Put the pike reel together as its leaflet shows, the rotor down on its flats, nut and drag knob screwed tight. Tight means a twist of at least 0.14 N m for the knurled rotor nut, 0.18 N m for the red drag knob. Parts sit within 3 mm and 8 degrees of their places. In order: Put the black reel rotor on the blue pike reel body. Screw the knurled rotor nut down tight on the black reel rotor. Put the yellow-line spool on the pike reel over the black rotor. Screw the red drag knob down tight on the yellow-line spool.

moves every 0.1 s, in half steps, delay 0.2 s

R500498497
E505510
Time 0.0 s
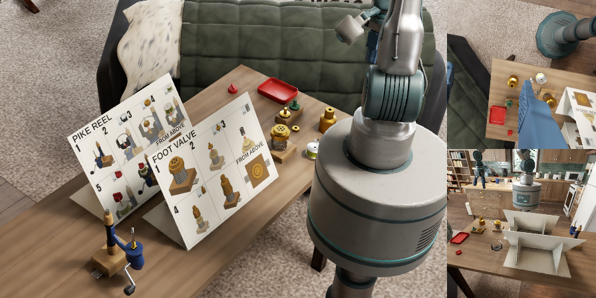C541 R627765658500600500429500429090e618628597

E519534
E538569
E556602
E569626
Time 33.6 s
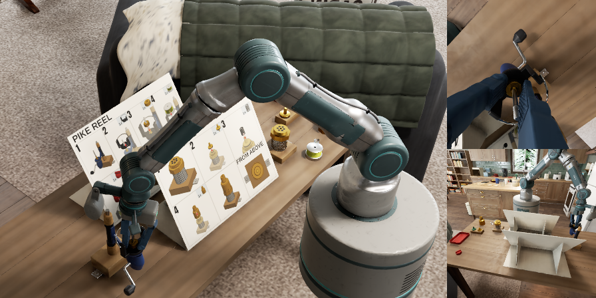C541 R455818517486599503403486522023e533690529

R511502510499588498507
R505504506496538496500
R499504502495470496500
R493500492498414499500
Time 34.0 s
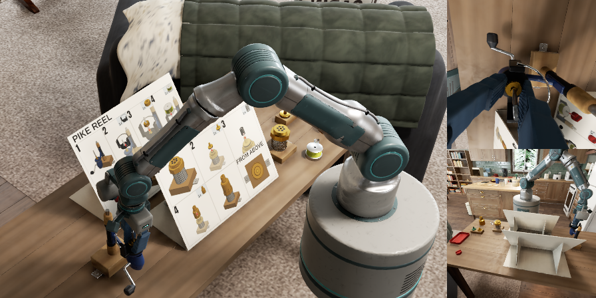C541 R456819519492599510439487578030e532692528

R494496486499380501500
R495498484498376501484
R500498491500412500500
R503498497
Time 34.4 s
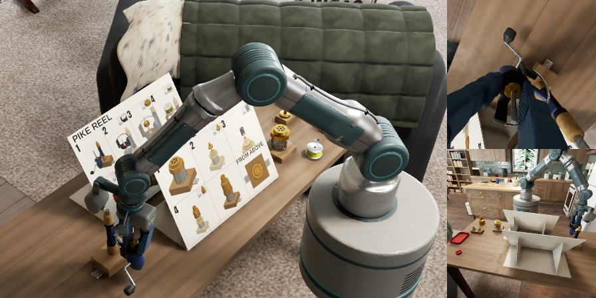C541 R455819518489599503405489531026e532692529

R506498504500528500500
R508496510500584500500
R512496513500616500500
R512498513501624502514
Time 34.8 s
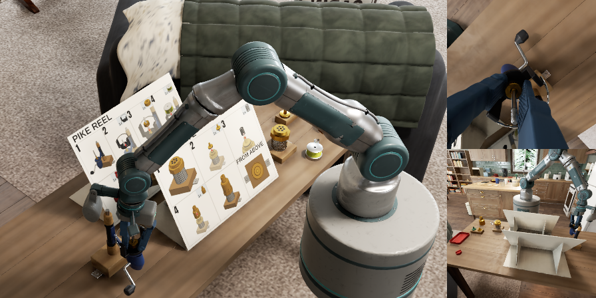C541 R455819517489599502402489519024e532692529

R511496512501594502507
R507496507
R500496503500476500500
R493496492500416500500
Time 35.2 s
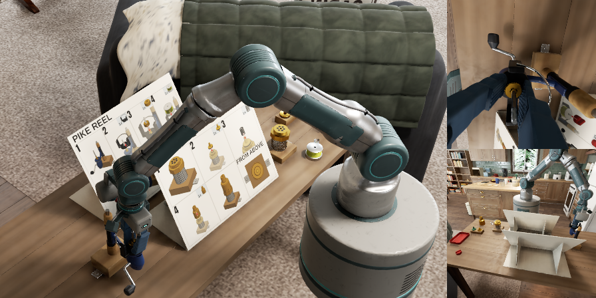C541 R456819519493599508439489579030e531692528

R492498488500382500500
R495498484501374502484
R501498488501408502500
R503496495499456502500
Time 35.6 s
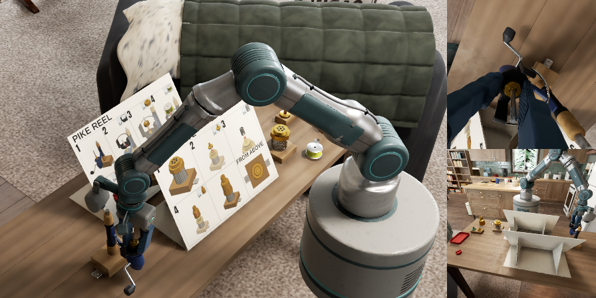C541 R455819518490599504406489533027e531692529

R504498502498524500500
R506498510500580500500
R509498511500614500490
R512498511500624500514
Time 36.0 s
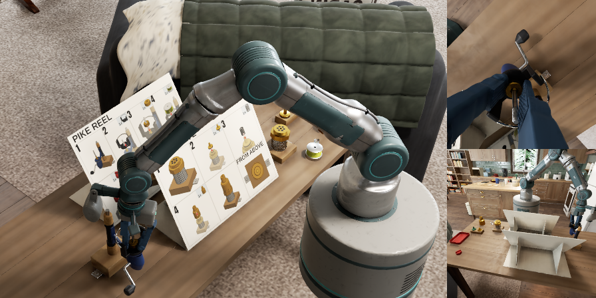C541 R455819517489599502402489518023e532691530

R510496510500596500508
R505496509500550500500
R499496502500484500500
R495496494500422500500
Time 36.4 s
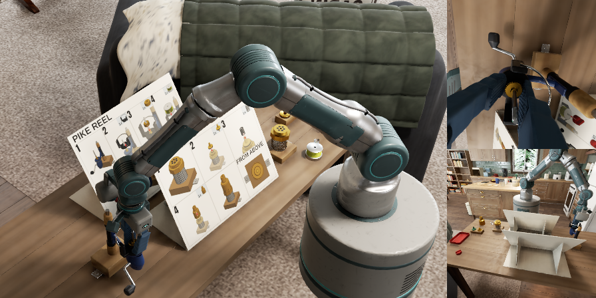C541 R456819519493599509439489578033e531692528

R494496485500384500500
R497498484500372500484
R500498487498402501500
R505498495498452500500
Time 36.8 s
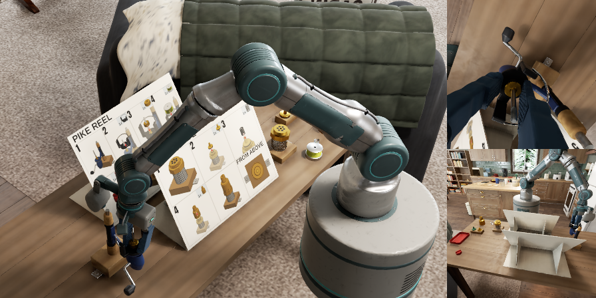C541 R455819518490599504407489535026e532692529

R506498501500518502500
R508498510500574500500
R509496513500610500500
R514496513500626500500
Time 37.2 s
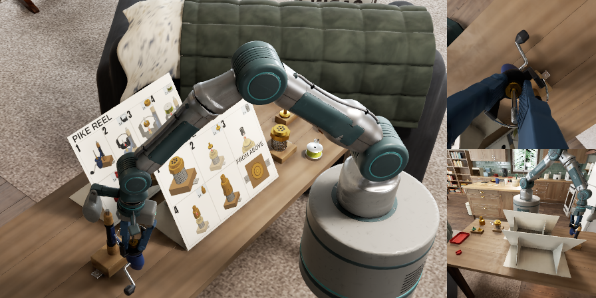C541 R455819517489599502402489516024e532691530

R512496510502602499514
R508496506502556499507
R500496503502490501500
R495496496502428501500
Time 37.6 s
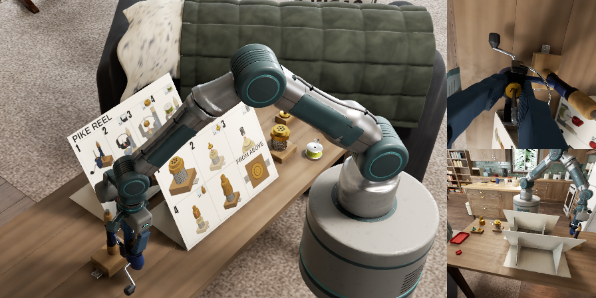C541 R456819519494599509440489579024e531693528

R493496489500388500500
R495498485500374500500
R500498487498398501484
R506498492498446501500
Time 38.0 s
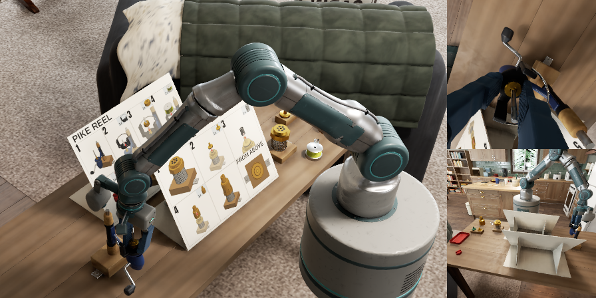C541 R455819518490599504408489537031e532692529

R508498499498510500500
R508498508500570500500
R511498511500608500500
R515498513500624500500
